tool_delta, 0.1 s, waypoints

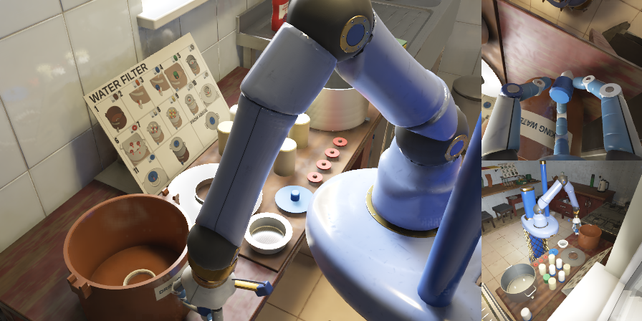R -71 724 505, -11 95 29, -62 16 -77, 40, tips 0 -28 147, 24 14 146, -25 14 147. Base. Camera 805, -1 62 79, 100 1 0

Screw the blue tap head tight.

R500499499493496476499t500500500i500500501m500500500 B500500500
